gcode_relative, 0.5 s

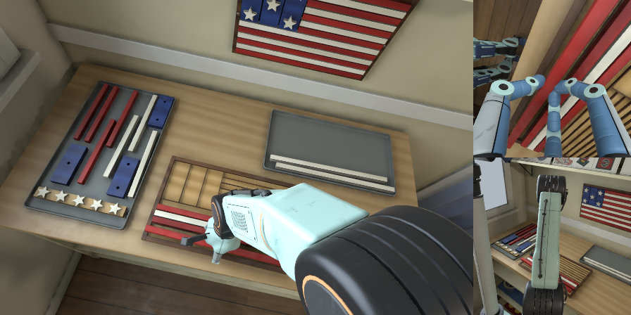R 329 243 889, -9 5 -99, 99 -8 -9, 10, tips 0 -19 146, 6 8 142, -6 8 142. Base. Camera 194 256 1647, 47 -3 -88, 13 -99 10

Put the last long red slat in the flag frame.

G91 G1 X-1.8 Y1.1 Z-3.0 A0.0 B-0.4 C0.3 S0.0
